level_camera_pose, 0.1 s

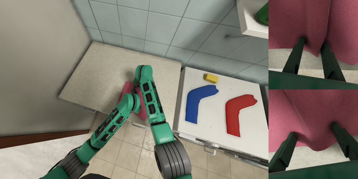R 46 667 252, -3 100 -4, -87 -1 48, 79. L -13 675 117, 2 100 5, 87 0 -49, 36. Base. Camera 1542, 0 93 36, 100 0 0
R511667313497600496413499548079 L497669279502600505587500451036 B500500500

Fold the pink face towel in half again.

R514670311497600495413500548069 L499670277502600504587500451026
